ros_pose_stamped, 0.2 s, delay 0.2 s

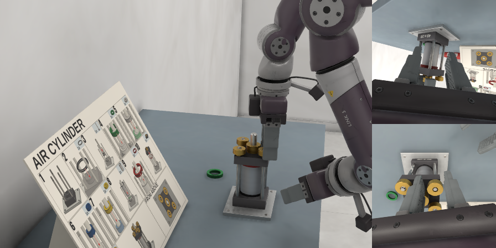R 444 10 141, 0 1 -100, -33 94 1, 35. L 367 73 88, 66 -48 -57, 59 81 0, 42. Base. Camera 173 1162 633, 34 -87 -35, -93 -37 1
right_pose: {position: {x: 0.4435, y: 0.0103, z: 0.1411}, orientation: {x: -0.168, y: 0.986, z: 0.003, w: 0.001}}
right_gripper: {position: 0.0346}
left_pose: {position: {x: 0.3669, y: 0.0730, z: 0.0881}, orientation: {x: 0.274, y: 0.843, z: -0.145, w: 0.439}}
left_gripper: {position: 0.0416}
base: {forward: 0.0000, left: 0.0000, turn_left: 0.000}

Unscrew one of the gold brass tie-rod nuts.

right_pose: {position: {x: 0.4431, y: 0.0165, z: 0.1416}, orientation: {x: 0.196, y: 0.981, z: 0.002, w: 0.001}}
right_gripper: {position: 0.0347}
left_pose: {position: {x: 0.3671, y: 0.0729, z: 0.0881}, orientation: {x: 0.274, y: 0.843, z: -0.145, w: 0.439}}
base: {forward: -0.0001, left: 0.0000, turn_left: 0.000}
